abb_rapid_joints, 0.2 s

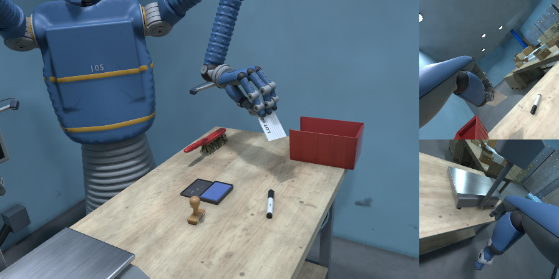R joints 127 3 0 94 -7 4 4, 805 -288 961, 0 0 -100, 100 0 0, 154, tips 26 -17 196, 37 167 198, 7 168 200, -22 169 194. L joints 131 39 -3 130 -8 86 -29, 671 528 1053, 65 32 -69, -67 -18 -72, 0, tips 27 -63 197, 37 -84 200, 8 -84 198, -22 -82 193. Torso joints 337. Camera 1718 123 1439, -90 19 -39, 24 97 -8
T_ROB_R: MoveAbsJ [126.8,3.0,-0.4,93.6,-7.5,4.1,4.5], vmax, fine, tool0;
T_ROB_R: g_MoveTo 153.6;
T_ROB_R: Set_thumb [26.3,-17.3,196.4];
T_ROB_R: Set_index [37.1,167.1,198.5];
T_ROB_R: Set_middle [7.0,167.9,199.6];
T_ROB_R: Set_ring [-22.1,168.5,193.7];
T_ROB_L: MoveAbsJ [131.1,39.3,-2.8,130.0,-8.4,86.4,-29.0], vmax, fine, tool0;
T_ROB_L: g_MoveTo 0.0;
T_ROB_L: Set_thumb [26.8,-63.2,197.1];
T_ROB_L: Set_index [36.7,-84.1,199.8];
T_ROB_L: Set_middle [7.5,-83.7,198.2];
T_ROB_L: Set_ring [-22.0,-81.9,193.1];
Set_torso [337.5];

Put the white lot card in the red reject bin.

T_ROB_R: MoveAbsJ [126.9,2.9,-0.5,93.7,-7.5,4.1,4.5], vmax, fine, tool0;
T_ROB_R: Set_thumb [26.3,-17.2,196.4];
T_ROB_R: Set_index [37.1,167.0,198.5];
T_ROB_R: Set_middle [7.0,167.8,199.6];
T_ROB_R: Set_ring [-22.1,168.4,193.7];
T_ROB_L: MoveAbsJ [135.4,41.6,-8.9,127.0,-8.5,81.4,-28.5], vmax, fine, tool0;
T_ROB_L: Set_thumb [28.8,-82.8,190.1];
T_ROB_L: Set_index [36.0,-70.5,194.6];
T_ROB_L: Set_middle [7.0,-80.3,196.4];
T_ROB_L: Set_ring [-21.6,-79.6,192.2];
Set_torso [336.0];
